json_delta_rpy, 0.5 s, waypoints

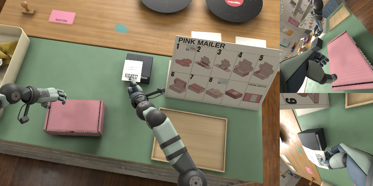R 685 -230 136, 92 38 0, 0 1 -100, 0, tips 13 36 104, 20 44 105, 6 45 105, -8 36 46. L 576 68 130, 1 0 -100, -41 91 0, 44, tips 13 -11 104, 18 -67 105, 3 -68 105, -10 -68 102. Base. Camera 224 -263 1100, 38 0 -92, 1 -100 1

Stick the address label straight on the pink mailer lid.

{"right": {"position": {"x": -147.1, "y": 135.5, "z": 13.2}, "rotation": {"roll": 0.1, "pitch": 5.9, "yaw": 3.5}, "thumb": {"thumb_x": 0.0, "thumb_y": 12.0, "thumb_z": -4.0}, "index": {"index_x": -1.4, "index_y": -5.2, "index_z": -2.4}, "middle": {"middle_x": -0.6, "middle_y": -5.4, "middle_z": -2.8}, "ring": {"ring_x": 0.0, "ring_y": -0.4, "ring_z": 0.3}}, "left": {"position": {"x": 0.1, "y": 0.1, "z": 0.0}, "thumb": {"thumb_x": 0.0, "thumb_y": 0.6, "thumb_z": 0.1}, "index": {"index_x": 0.0, "index_y": -0.2, "index_z": 0.0}, "middle": {"middle_x": 0.0, "middle_y": -0.2, "middle_z": -0.1}, "ring": {"ring_x": 0.0, "ring_y": 0.2, "ring_z": 0.0}}}
